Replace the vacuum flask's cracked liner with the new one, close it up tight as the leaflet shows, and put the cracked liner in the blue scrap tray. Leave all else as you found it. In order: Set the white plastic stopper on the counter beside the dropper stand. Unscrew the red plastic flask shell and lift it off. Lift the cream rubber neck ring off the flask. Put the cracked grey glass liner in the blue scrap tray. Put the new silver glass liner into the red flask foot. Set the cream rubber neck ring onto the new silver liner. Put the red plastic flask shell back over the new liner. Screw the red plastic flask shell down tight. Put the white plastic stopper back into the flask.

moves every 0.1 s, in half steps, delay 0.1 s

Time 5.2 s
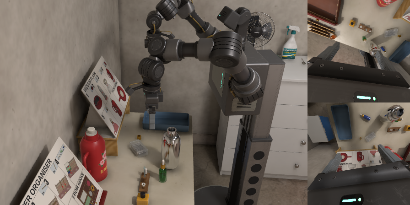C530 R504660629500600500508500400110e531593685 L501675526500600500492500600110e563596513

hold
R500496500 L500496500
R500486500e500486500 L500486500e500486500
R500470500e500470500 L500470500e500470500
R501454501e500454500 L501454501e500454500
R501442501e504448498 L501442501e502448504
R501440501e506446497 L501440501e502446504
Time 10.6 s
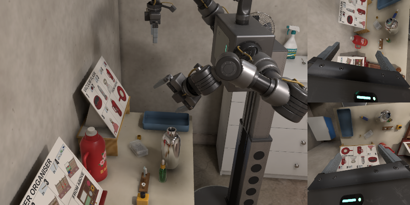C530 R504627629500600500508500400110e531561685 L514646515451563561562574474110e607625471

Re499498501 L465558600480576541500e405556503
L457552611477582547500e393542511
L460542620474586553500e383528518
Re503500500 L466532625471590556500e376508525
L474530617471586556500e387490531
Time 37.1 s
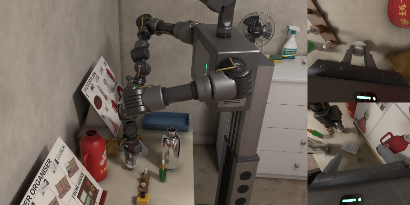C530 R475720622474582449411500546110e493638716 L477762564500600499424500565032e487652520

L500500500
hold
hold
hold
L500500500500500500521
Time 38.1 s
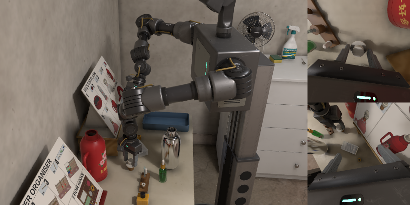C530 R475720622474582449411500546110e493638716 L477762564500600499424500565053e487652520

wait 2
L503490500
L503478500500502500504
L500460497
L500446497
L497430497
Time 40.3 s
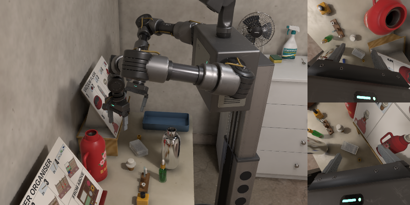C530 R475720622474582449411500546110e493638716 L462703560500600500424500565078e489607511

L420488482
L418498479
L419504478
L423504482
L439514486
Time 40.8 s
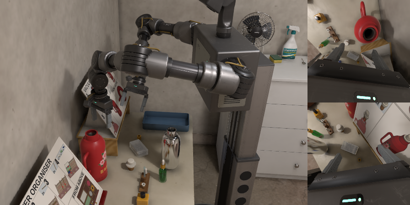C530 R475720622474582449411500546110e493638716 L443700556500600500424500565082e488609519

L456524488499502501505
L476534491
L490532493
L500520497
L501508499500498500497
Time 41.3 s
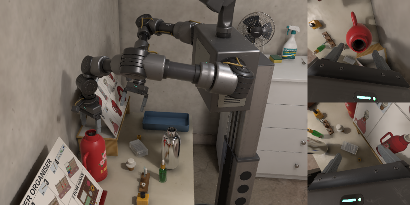C530 R475720622474582449411500546110e493638716 L435706554500600500425500566087e486615524

hold
hold
hold
hold
hold
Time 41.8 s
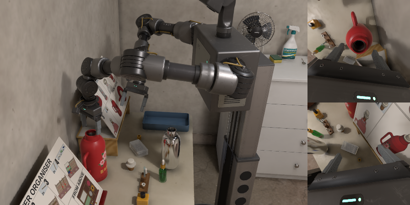C530 R475720622474582449411500546110e493638716 L435707554500600500424500565084e486615524

L500502497
L499506499500500500503
L499514499
L500520500500500500494
L500526497
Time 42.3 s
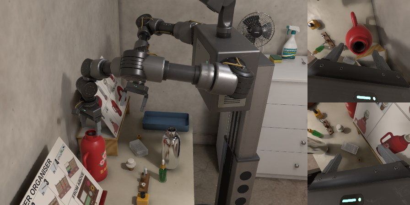C530 R475720622474582449411500546110e493638716 L435709553500600500424500565087e486617524

L500528497501500501490
L500526497
L500522500
L500518500
L501514501
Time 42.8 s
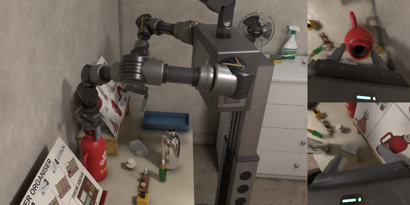C530 R475720622474582449411500546110e493638716 L435714553500600500424500565077e486620523

L501508499
L501504499500500500503
hold
L500500500500500500460
L500498500500500500460
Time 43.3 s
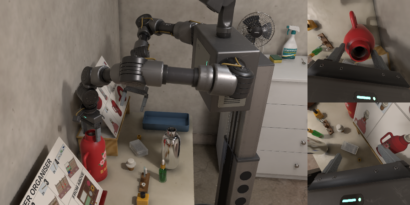C530 R475720622474582449411500546110e493638716 L435716553500600500424500565075e486622524

L500498500500500500460
L501500499500500500460
L501500499500500500490
L501500499500500500490
L501500499500500500490
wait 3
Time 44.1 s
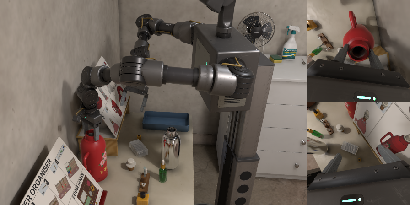C530 R475720622474582449411500546110e493638716 L435716553500600500424500565060e486621524

hold
L500502500
L500508500
L501514499
L501516499
L501518499
L501520499
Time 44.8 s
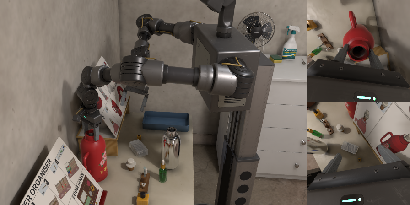C530 R475720623474582449411500546110e493638716 L435716553499600500424500565060e485622524

hold
hold
hold
L503520497500498497500
L503522497500496497500
L503522497500494497500
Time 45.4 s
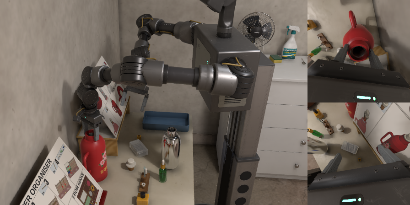C530 R475720623474582449411500546110e493638716 L435716553499600501423499564060e485622524

L503520497499492499500
L503520497499490499500
L503522497500488497500
L501522499500488497500
L501522499500488497500
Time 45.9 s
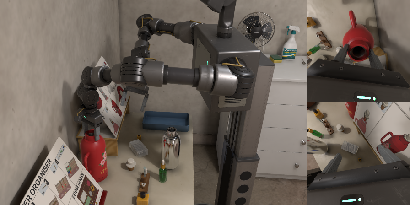C530 R476720622473582449411500546110e493638716 L435716553499600501420499560060e485622524

hold
hold
hold
L500522497499490499500
L500522497499476499500
L500522497500462497500
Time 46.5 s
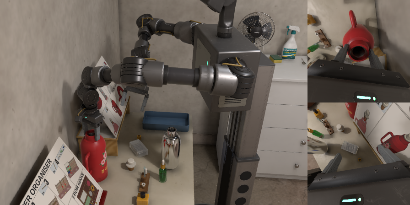C530 R476720622473582449411500546110e493638716 L435716553499600501418499557060e485623524

L500522497500456497500
L500522497500456497500
L500520497499456499500
L501520499500456500500
L500520497500456500500
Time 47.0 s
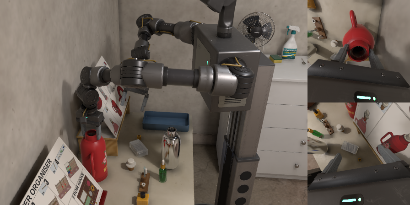C530 R476720623473582449411500546110e493638716 L435716553500600500405499530060e485625524

L499520499501456499500
L500520497500458497500
L501522499500458497500
L501522499500458497500
L499522499500464497500
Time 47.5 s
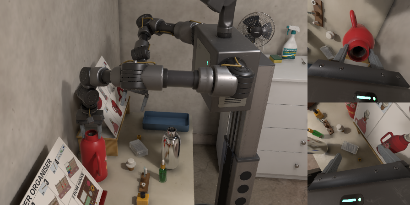C530 R476720622473582449411500546110e493638716 L435716553499600500400499495060e485627523

L499522499
L499522499500490500500
hold
hold
L499520499500492500500
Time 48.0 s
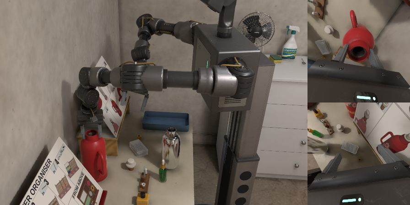C530 R476720623473582449411500546110e493638716 L435716553500600500401500484060e485628523

L499520499500468500500
L499518499500442500500
L499518499500426500500
L499518499500420500500
L499518499500420500500
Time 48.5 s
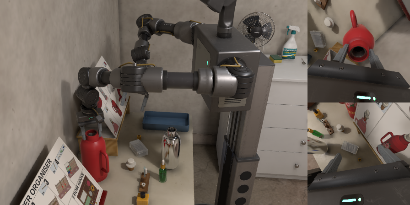C530 R475720622474582449411500546110e493638716 L435716553500600500413500451060e485630523

L499516499500420500500
L499516499500420500500
L497516497500420500500
L496518499500418500500
L499516499501420499500
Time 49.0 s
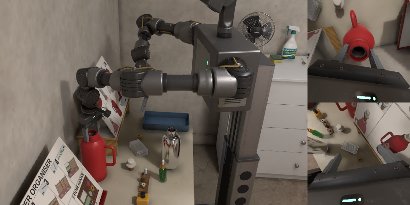C530 R475720622474582449411500546110e493638716 L435716553500600500458500409060e485633522

L499516499501420499500
L500514497501420499500
L500516500501420499500
L499516499501420499500
L497516500501420499500
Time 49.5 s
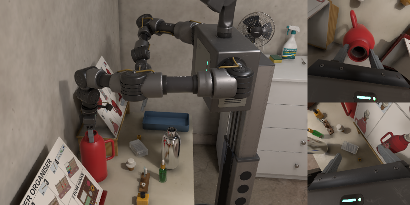C530 R475720622474582449411500546110e493638716 L435716553500600500520500402060e485636523

L499516499501420499500
L497514500501422499500
L499516499501426499500
L499516499500448500500
L499516499
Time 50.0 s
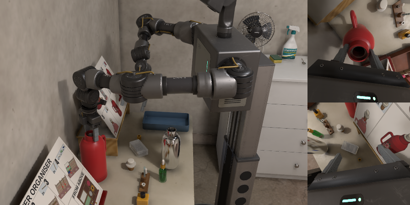C530 R476720622473582449411500546110e493638716 L435716553500600500569500428060e485637524

hold
hold
hold
L497522500
L497528500
L497532500
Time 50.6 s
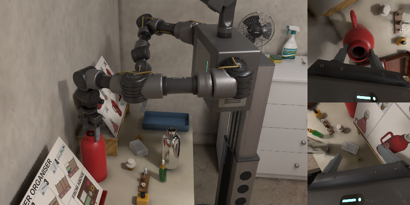C530 R476720622473582449411500546110e493638716 L436716553500600500576500435060e485637523

L496534499501498499500
L496536499
L496538499
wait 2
L496538499501496499500
L496538499501492499500
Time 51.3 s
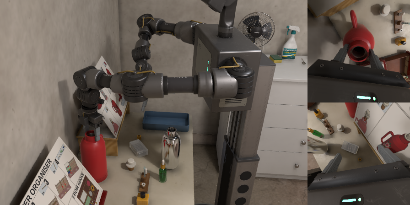C530 R476720623473582449411500546110e493638716 L436716553500600500576500435060e485638524

L496540499501488499500
L496540499501486499500
L496540499501486499500
L496540499501486499500
L496540499501486499500
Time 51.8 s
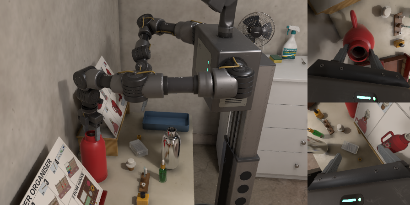C530 R476720623473582449411500546110e493638716 L435716553500600499581500442060e485638525

L496540499501486499500
L496540499501488499500
hold
hold
hold
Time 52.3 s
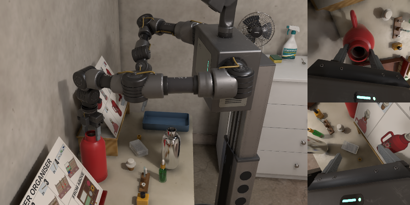C530 R476720623473582449411500546110e493638716 L435716553500600499585500447060e485638525

L496540499501486499500
L496540499501466499500
L496540499501448499500
L499540499503440500500
L497540497503440500500
L497540497501442499500
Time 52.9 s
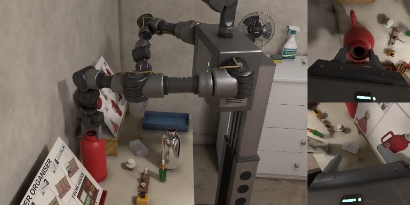C530 R476720622473582449411500546110e493638716 L435716553500600500597500477060e485638526

L498540496500442500500
L500540497500442500500
L500540497500442500500
L500542497501442499500
L500540497501442499500
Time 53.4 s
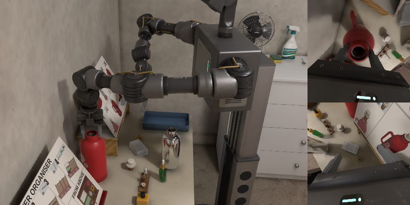C530 R476720622473582449411500546110e493638716 L435716553499600500597500524060e485638525

L500540497501442499500
L500540497500442497500
L501542499500442497500
L501542499500442497500
L501540499501442499500
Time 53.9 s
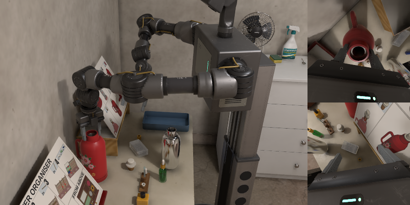C530 R476720623473582449411500546110e493638716 L435716553499600500575500566060e485638525

L501540499501442499500
L501540499500442497500
L501542499500440497500
L503542500500440497500
L503540500500454497500
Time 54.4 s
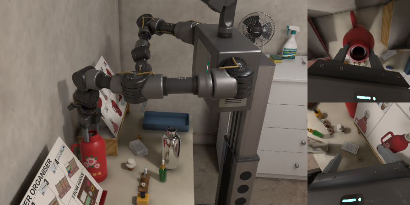C530 R476720623473582449411500546110e493638716 L435716553499600500541500591060e485638524

L503542500501474499500
hold
hold
hold
L501536501501490496500
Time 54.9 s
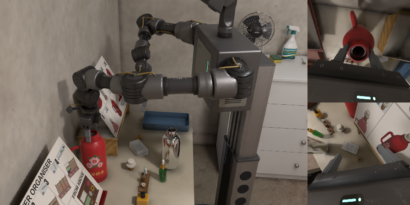C530 R476720623473582449411500546110e493638716 L435716553498600500520500598060e485638523

L501528501501472496500
L501522501500456497500
L501518501501448499500
L503516500501446499500
L501514501501446499500
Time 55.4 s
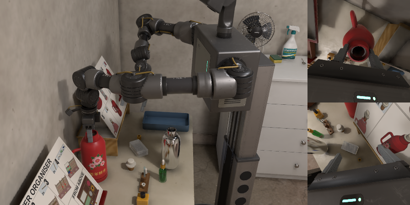C530 R475720622474582449411500546110e493638716 L435716553499600500492500600060e485637523

L503514503501448499500
L503512503501448499500
L503512503501458499500
L500512503501476499500
L500512503
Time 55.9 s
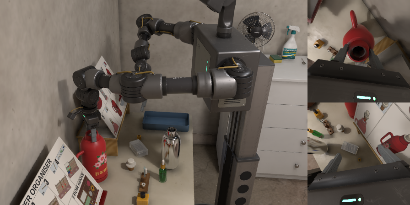C530 R475720622474582449411500546110e493638716 L435716553500600500453500588060e485637523

hold
hold
L497502500500500500500
hold
hold
hold
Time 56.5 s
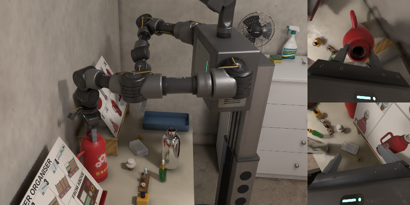C530 R475720622474582449411500546110e493638716 L435716552500600500452500588060e485637523

L500500500500500500500
hold
hold
hold
L500500500
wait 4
L500500500500500500516
hold
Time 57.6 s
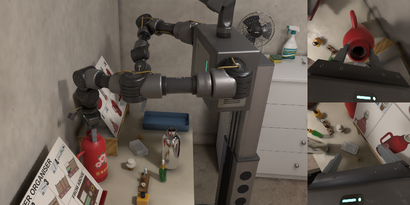C530 R475720622474582449411500546110e493638716 L435716553500600500452500588060e485636523

hold
hold
hold
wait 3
L504504501500516500505
L504508504500534500500e500490494
